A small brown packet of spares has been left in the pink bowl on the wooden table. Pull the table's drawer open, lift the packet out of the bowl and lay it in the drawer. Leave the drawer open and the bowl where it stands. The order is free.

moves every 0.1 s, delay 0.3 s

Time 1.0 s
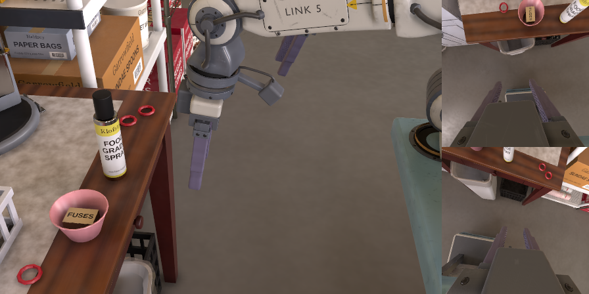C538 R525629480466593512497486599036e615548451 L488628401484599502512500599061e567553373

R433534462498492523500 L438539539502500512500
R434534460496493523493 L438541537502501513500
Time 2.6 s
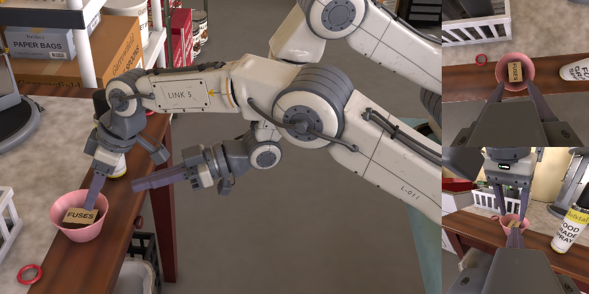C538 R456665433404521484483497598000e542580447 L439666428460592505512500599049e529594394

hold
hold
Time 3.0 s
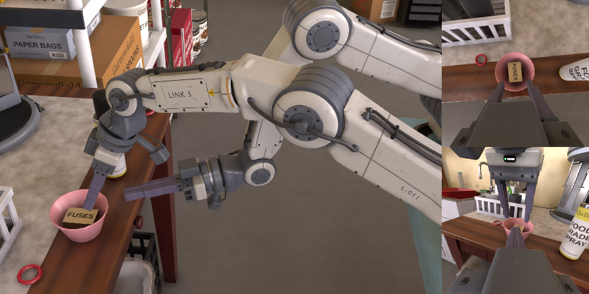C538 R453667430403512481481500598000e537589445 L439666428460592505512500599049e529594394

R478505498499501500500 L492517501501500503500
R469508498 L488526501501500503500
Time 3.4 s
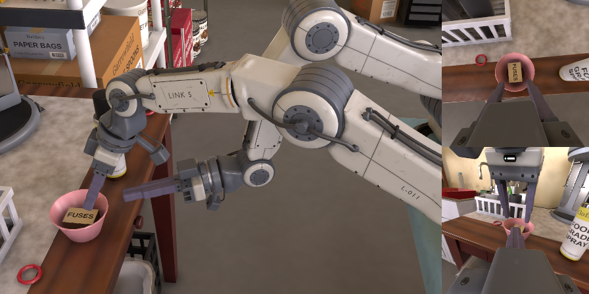C538 R452667430403512481481500598000e536589445 L438666429459591505512500599049e529594394

R483511499 L487526502
R491508499 L488523501
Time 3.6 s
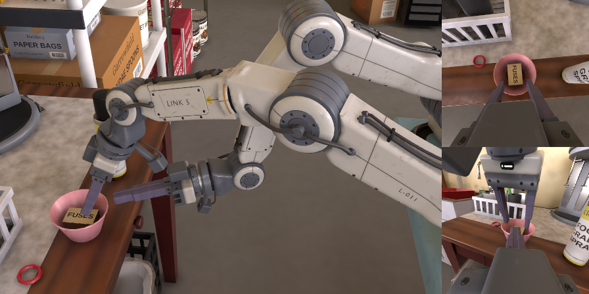C538 R447668430402512482481500598000e535591445 L436671429458591505512500599049e528595394

L490520501
L493514500
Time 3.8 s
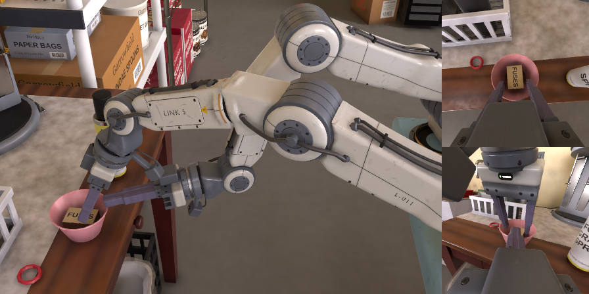C538 R442670429402512482482500598000e533594445 L434675429457590505512500599049e527599395

hold
hold
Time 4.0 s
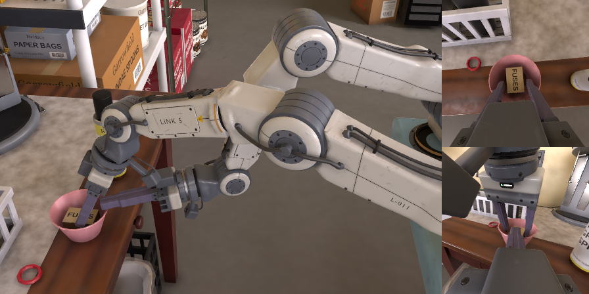C538 R441672429402512482482500598000e533596445 L432679429457590505512500599049e525604395

L499501500501500501460
L500500501501500501460
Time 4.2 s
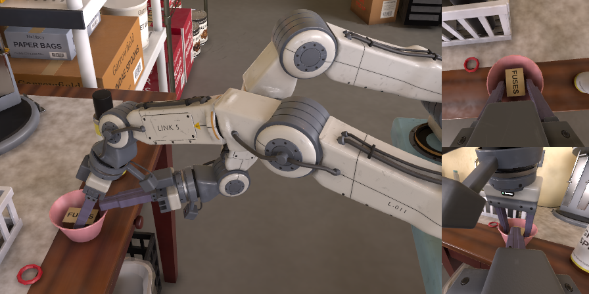C538 R441672429402512482482500598000e532597445 L431681429457590505512500599049e524607396

L500500500500500500460
L500500500500500500490
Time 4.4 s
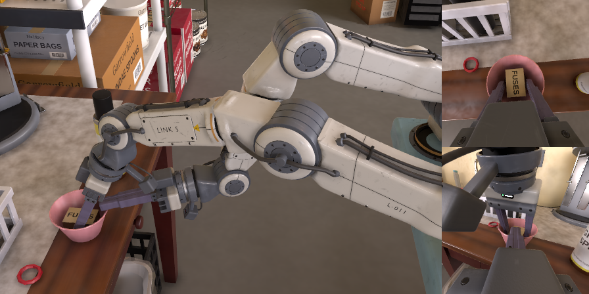C538 R441672429402512482482500598000e532597445 L431681429456590505512500599049e524608396

L500499500500501500490
L500496500500501500490
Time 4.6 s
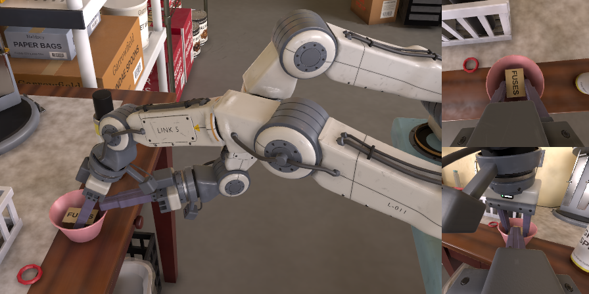C538 R441672429402512482482500598000e532597445 L431681429456590506512500599039e524608396

L500493500
L501488500
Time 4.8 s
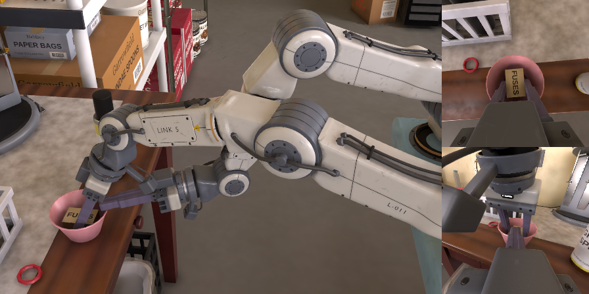C538 R441672429402512482482500598000e532597445 L431681429456590505512500599039e524608396

L501483500
L501472500
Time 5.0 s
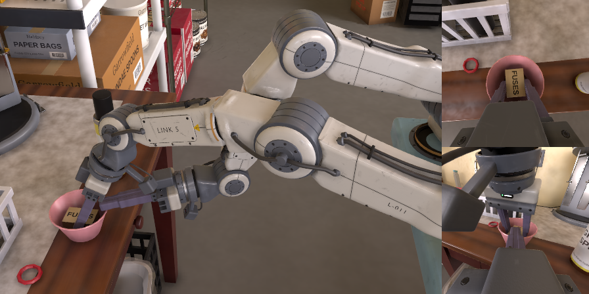C538 R441672429402512482482500598000e532597445 L431681429456590506513500599039e524608395

L501462499
L501458499
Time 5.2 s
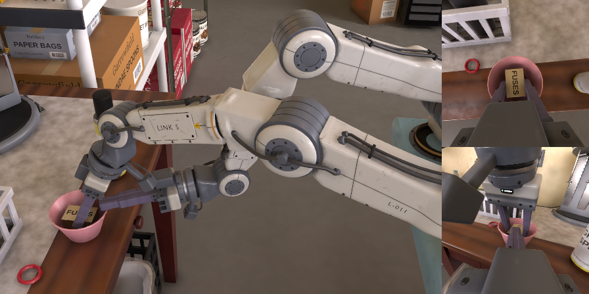C538 R441672429402512482482500598000e532597445 L431679429456590506513500599039e524607395

L501463499
L500475499
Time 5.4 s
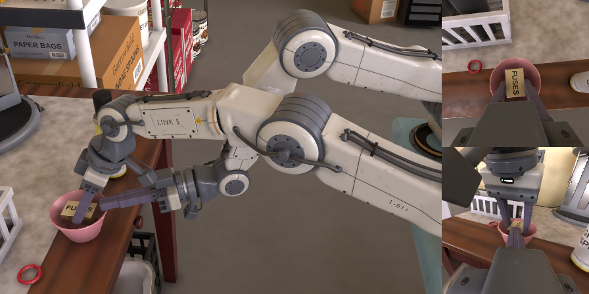C538 R441672429402512482482500598000e532597445 L431675429456590506513500599039e524605395

hold
hold
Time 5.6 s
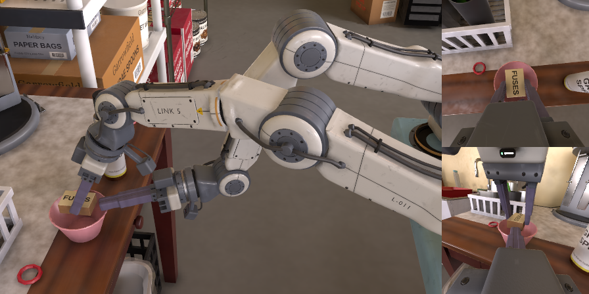C538 R441672429402512482482500598000e532597445 L431668429456590506513500599039e525603395

L500498500
hold
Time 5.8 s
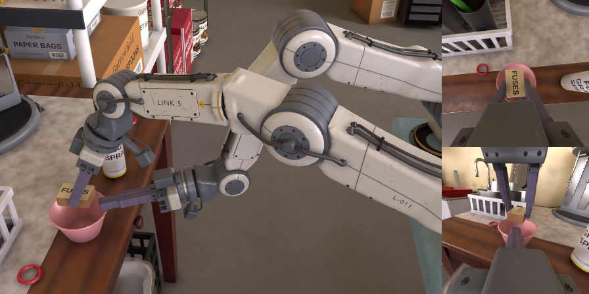C538 R441672429402512482482500598000e532597445 L431665429456590506513500599039e526601395

hold
R512497503
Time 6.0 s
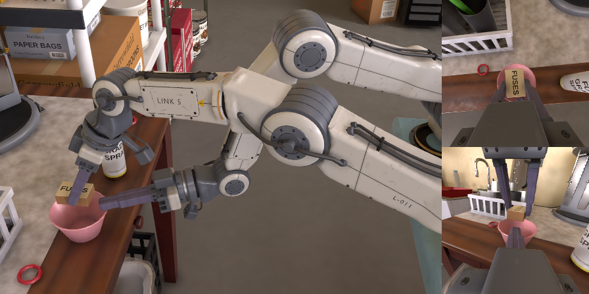C538 R441672429402512482482500598000e532597445 L431664429456590506513500599039e526601394

R525496506500501499514
R540504514500505498511
R549517520500509496517
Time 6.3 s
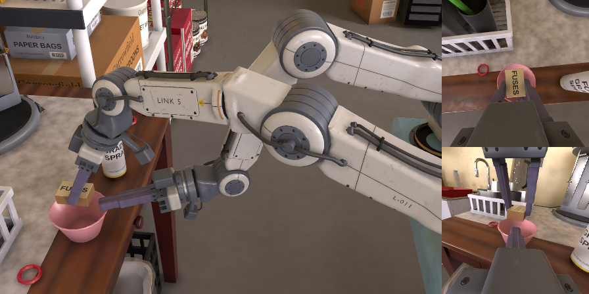C538 R441672429402512482482500598000e532597445 L431664429456590506513500599039e526601394

R550534526501512495500
R546545529501514494522
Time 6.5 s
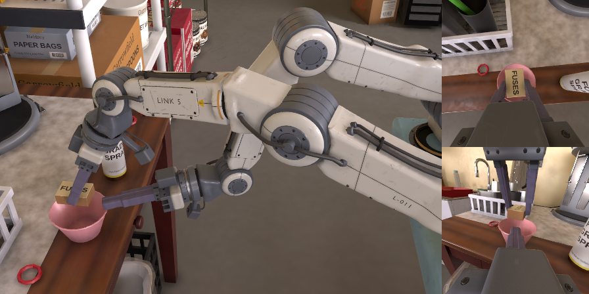C538 R444671430402512482482500598003e533595445 L431664429456590506513500599039e526601394

R535555533501515494500
R524560535501515493512
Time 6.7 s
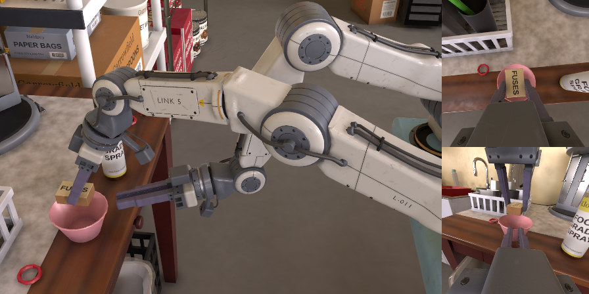C538 R451673433402514485485501599017e534593445 L431664429456590506513500599039e526601394

R513559533501514494500
R505553529500512494500
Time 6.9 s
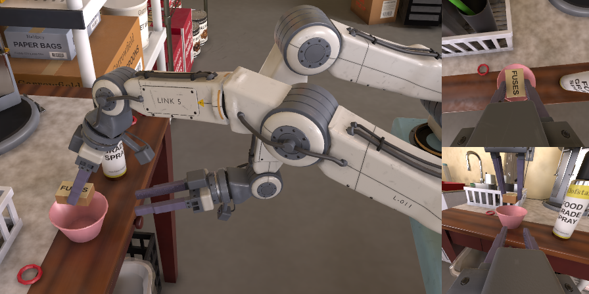C538 R458679437402517492492501600039e533596443 L431664429456590506513500599039e526601394

R501539520500509496500
R500525512500506497500
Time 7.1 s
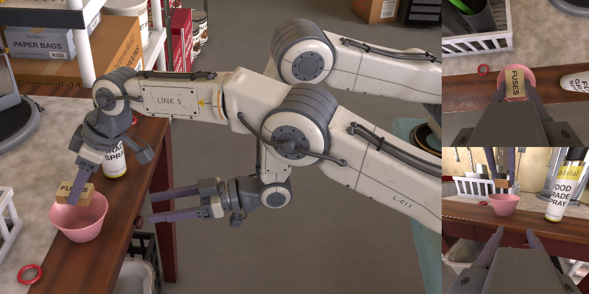C538 R463688442402521500500501600051e531602443 L431664429456590506513500599039e526601394

R500512506
R501505502500501499504
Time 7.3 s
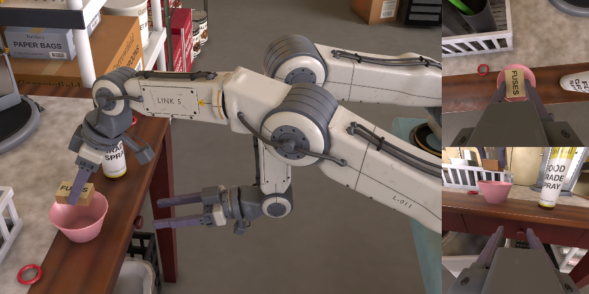C538 R464697447403524507507500600051e528608443 L431664429456590506513500599039e526601394

R500502501
hold
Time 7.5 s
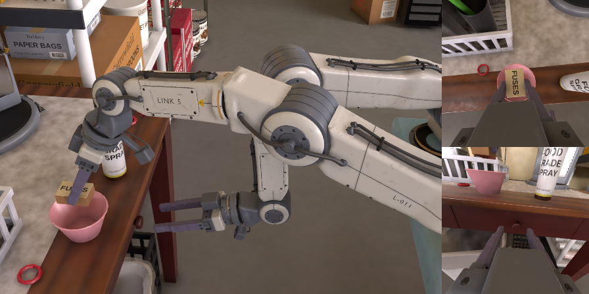C538 R464702449404525511511500599051e528612443 L431664429456590506513500599039e526601395

R500500500500500500497
hold
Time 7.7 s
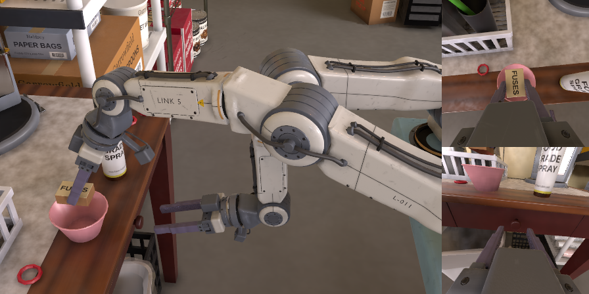C538 R464703450404526512512500599054e527613443 L431664429456590506513500599039e526601395

hold
hold
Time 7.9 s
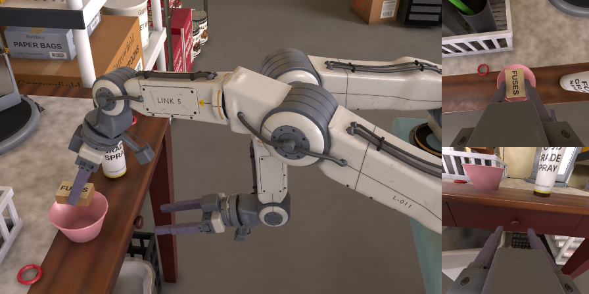C538 R464703450404526512512500599055e527613443 L431664429456590506513500599039e526601395

hold
R491504502
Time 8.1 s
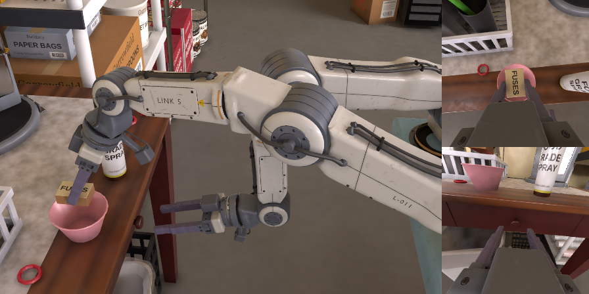C538 R464703450404526512512500599052e527613443 L431664429456590506513500599039e526601394

R481509504500501500503
R473512505
R471513504500501500493
R472511504500500500500
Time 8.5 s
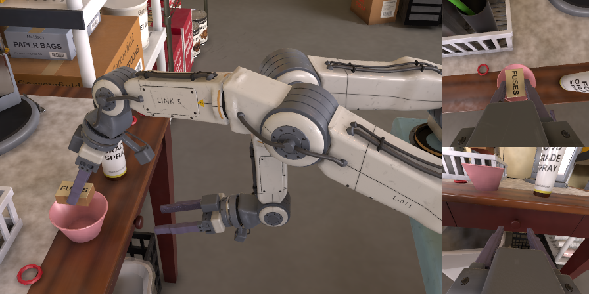C538 R464703450404526512512500599052e527613443 L431664429456590506513500599039e526601394

R476509503
R483505503
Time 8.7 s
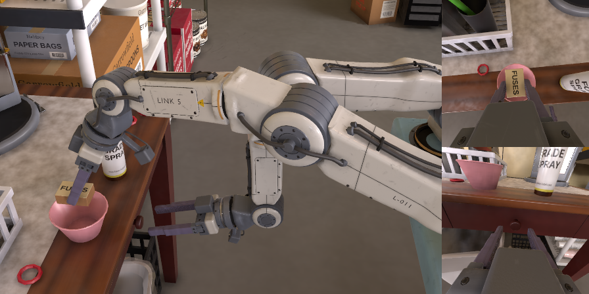C538 R460705451404526512513500599055e527615444 L431664429456590506513500599039e526601394

hold
hold
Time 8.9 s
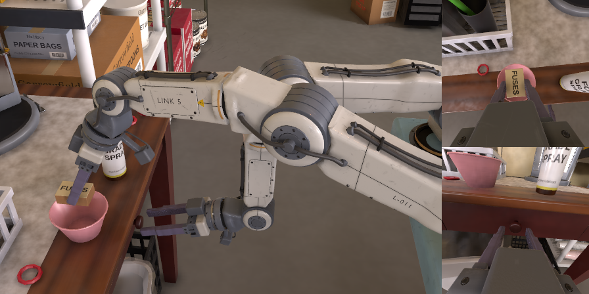C538 R455707451404526513513500599046e526618444 L431664429456590506513500599039e526601394

R499500500500500500460
R500500500500500500460
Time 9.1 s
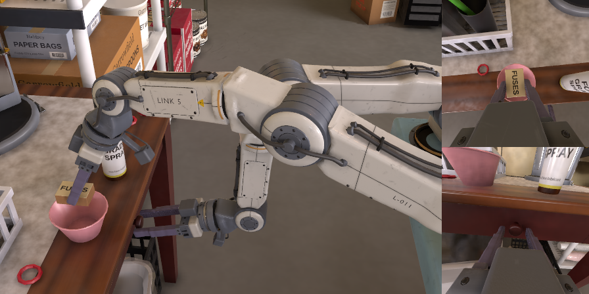C538 R452708452404526512513500599046e526620445 L431664429456590506513500599039e526601394

R500500500500500500471
hold
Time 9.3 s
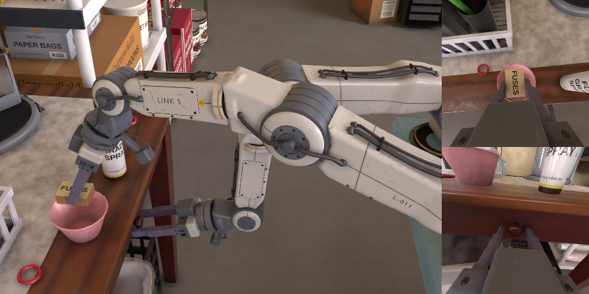C538 R451708452404526512513500599046e526620446 L431664429456590506513500599039e526601394

R501500500
R508500499
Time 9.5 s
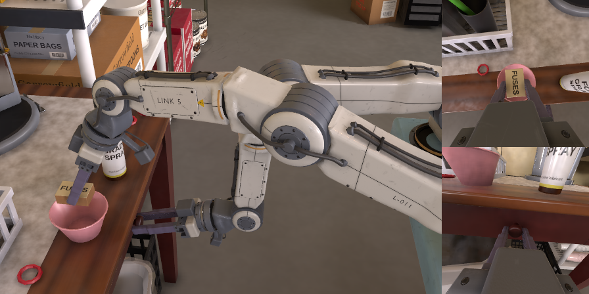C538 R451708452404526512513500599029e526620446 L431664429456590506513500599039e526601394

R519500497
R536500494
R550500492
R561501491
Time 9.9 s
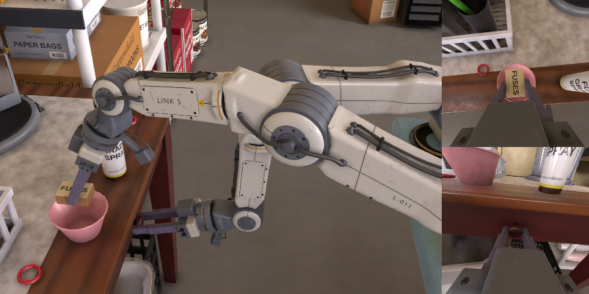C538 R451708452404526512513500599029e526620446 L431664429456590506513500599039e526601394

R567501490
R571500491
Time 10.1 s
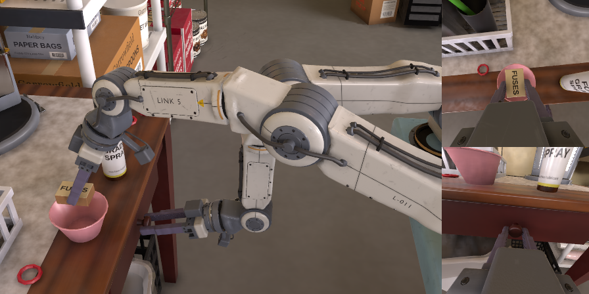C538 R457708451404526512513500599029e526619445 L431664429456590506513500599039e526601395

R573500491
R573500490
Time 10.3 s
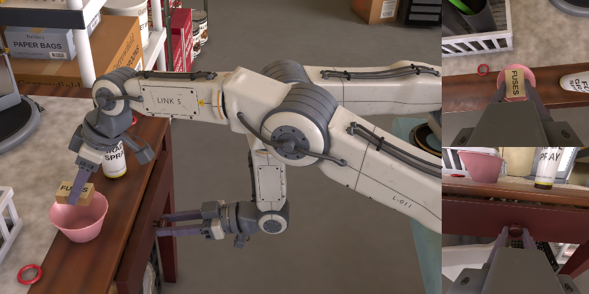C538 R466708450404525512513500599029e526619443 L431664429456590506513500599039e526601395

R572499489
R569499489
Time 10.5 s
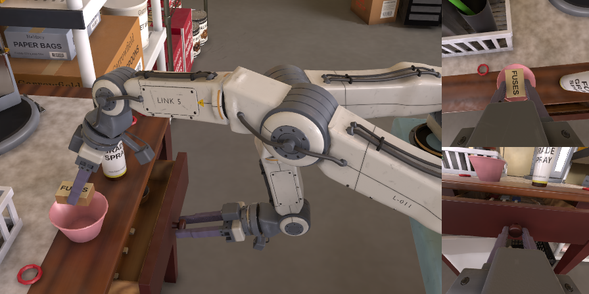C538 R477708449404525512513500599029e527619440 L431664429456590506513500599039e526601395

R565499489
R554499491
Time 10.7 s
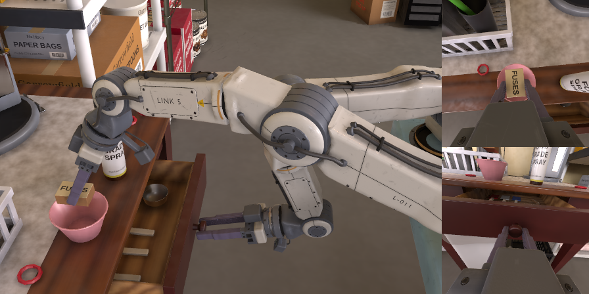C538 R488708447404525512513500599029e527622435 L431664429456590506513500599039e526601394

R542499493
R526499495
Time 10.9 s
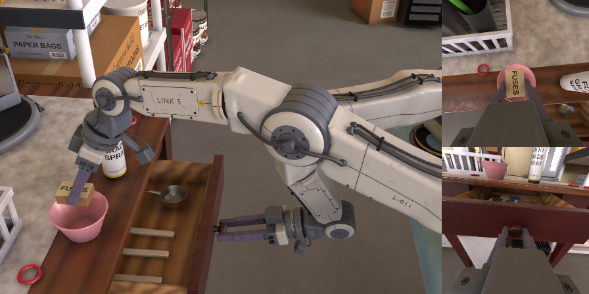C538 R499708446404526513513500599029e529625429 L431664429456590506513500599039e526601394

hold
hold
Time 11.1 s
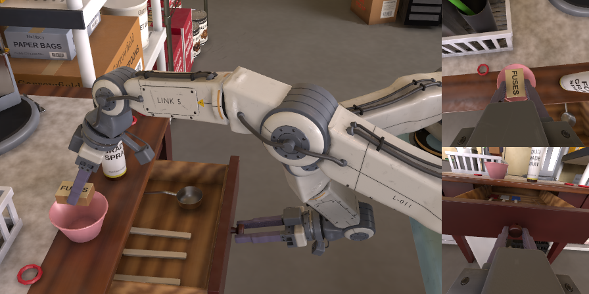C538 R508708445404526513513500599029e531630422 L431664429456590506513500599039e526601395

hold
hold
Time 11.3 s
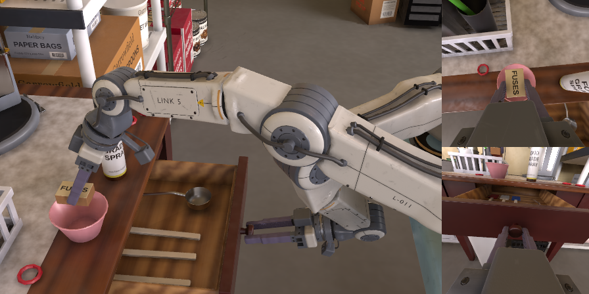C538 R512708444404526513514501599029e534632417 L431664429456590506513500599039e526601395

R500499498501499500521
hold
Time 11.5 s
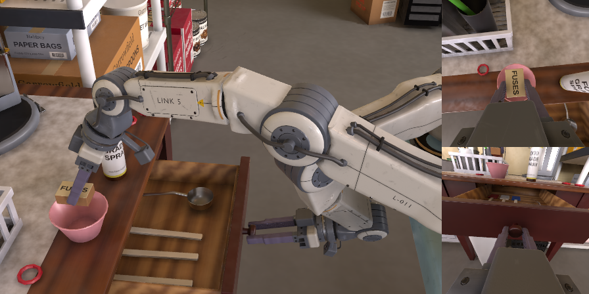C538 R512708444404526513513500599029e534633416 L431664429456590506513500599039e526601394

hold
R500500499
R501503500500500500500 L502500501
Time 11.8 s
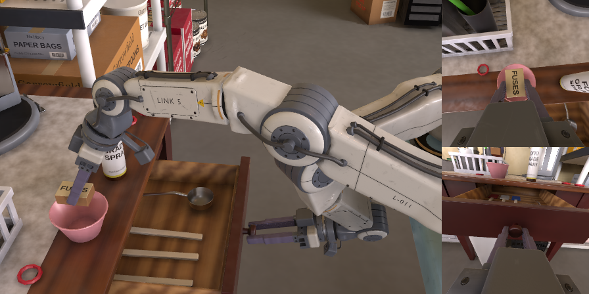C538 R513708444404526513513500599032e534633415 L431664429456590506513500599039e526601394

R503516502499501497500 L512500506
R506530507498502494500 L525501512
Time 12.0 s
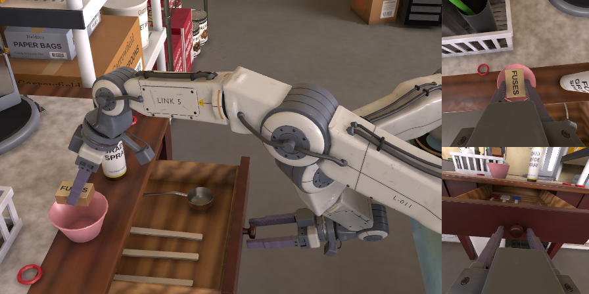C538 R513708444404526512513500599050e535633415 L431664429456590506513500599039e526601394

R511540520497504488500 L542502521
R517543537497506482500 L554505526
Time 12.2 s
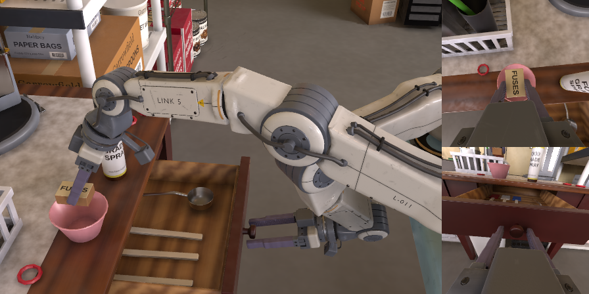C538 R513708444404526512513500599050e535633415 L431664429456590506513500599039e526601394

R521536553496507478500 L563509531
R525528565495507476500 L565513533
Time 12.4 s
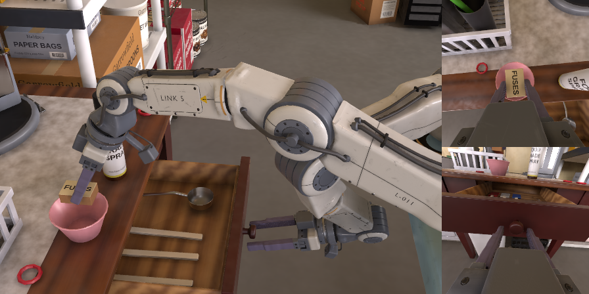C538 R513712444405528513513500599050e535635415 L434664430456590506513500599039e528598395

R526522572495507476500 L563520536
R527518573494507476500 L557526538
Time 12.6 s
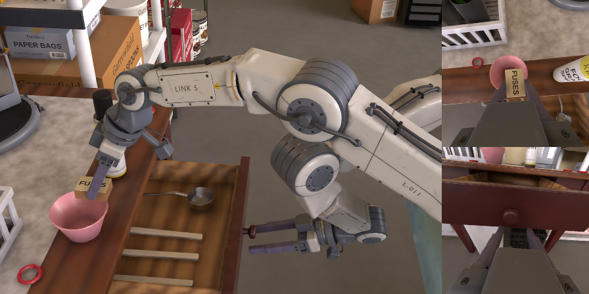C538 R515718449408535515516501599050e532638421 L441665434456590506513500599039e532590396

R525514565495506479500 L546536541500499499500
R522510553496505483500 L535545542
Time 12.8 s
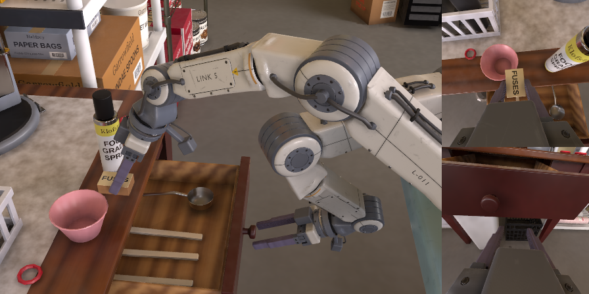C538 R519724458414547518520500598050e527638437 L451666439456589506513500599039e538584399

R515506535 L523555540
L514561536
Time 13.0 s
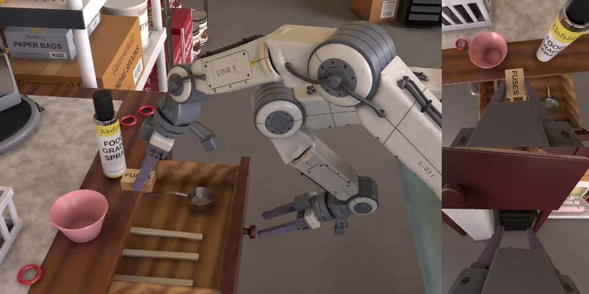C538 R523727469421558520524500597050e525634461 L460670445456590506513500599039e542581402

L507566529
L503568521
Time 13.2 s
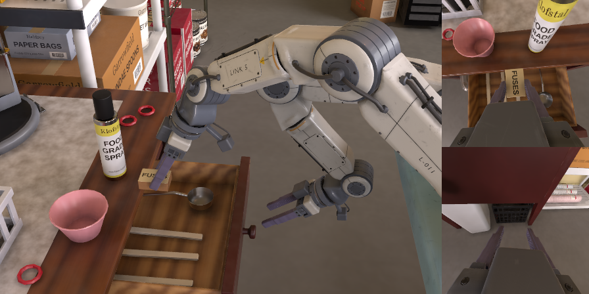C538 R526729479428567521527500596050e529628480 L466676451456590505512500599039e544584406

L501561513
L500550507
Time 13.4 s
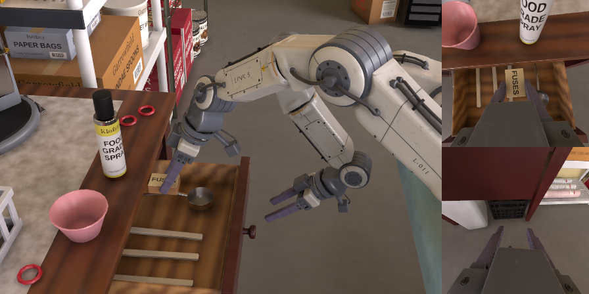C538 R528729483431570521528499596050e532626487 L469685457456590505512500599039e543590411

L500538504
L500528501
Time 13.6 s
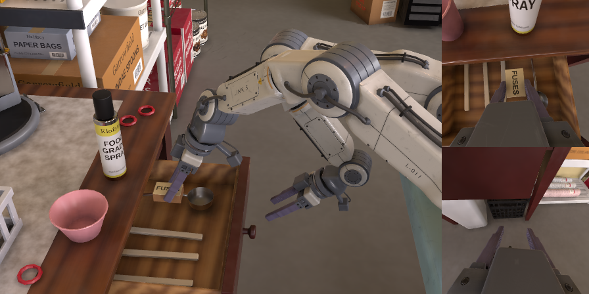C538 R528729483432570521528499596050e532626488 L470695461457590505512500599039e542598415

L500518501
hold
